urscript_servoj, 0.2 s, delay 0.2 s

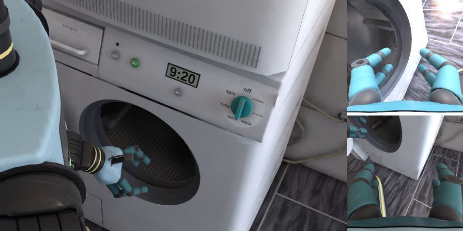R joints -10 20 -18 90 80 -54 6, 379 -65 488, 23 83 -51, 95 -30 -5, 112, tips 19 -66 131, 19 66 131, -19 66 131, -19 -66 131. L joints -54 0 -8 120 -30 -22 87, 291 206 487, 73 5 -68, -31 -87 -39, 53, tips 19 35 131, 19 -35 131, -19 -35 131, -19 35 131. Torso joints 479. Camera 100 -496 1420, 25 66 -71, 95 -30 6
servoj([-0.1714, 0.3576, -0.3061, 1.5693, 1.3995, -0.9476, 0.0998]) # right
rq_move(0) # right
set_thumb([0.019, -0.066, 0.131]) # right
set_index([0.019, 0.066, 0.131]) # right
set_middle([-0.019, 0.066, 0.131]) # right
set_ring([-0.019, -0.066, 0.131]) # right
servoj([-0.9403, 0.0067, -0.1379, 2.0981, -0.5182, -0.3844, 1.5219]) # left
rq_move(134) # left
set_thumb([0.019, 0.035, 0.131]) # left
set_index([0.019, -0.035, 0.131]) # left
set_middle([-0.019, -0.035, 0.131]) # left
set_ring([-0.019, 0.035, 0.131]) # left
set_torso([0.479])

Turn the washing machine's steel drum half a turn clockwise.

servoj([-0.1707, 0.3560, -0.3050, 1.5648, 1.3999, -0.9483, 0.0958]) # right
servoj([-0.9379, 0.0040, -0.1382, 2.0912, -0.5226, -0.3808, 1.5242]) # left
rq_move(133) # left
set_torso([0.435])
